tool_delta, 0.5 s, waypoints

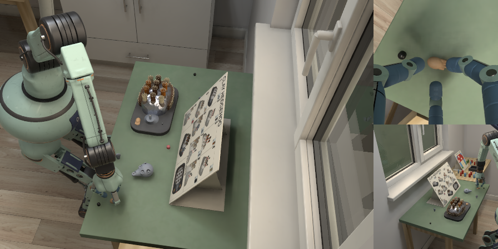R -232 1168 627, 0 100 0, 100 0 2, 31, tips 0 -24 146, 20 12 146, -20 12 146. Base. Camera 1210, 2 78 63, 100 -2 0

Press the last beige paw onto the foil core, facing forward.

R497501521500500499497t500501500i499499500m501499500 B500500500
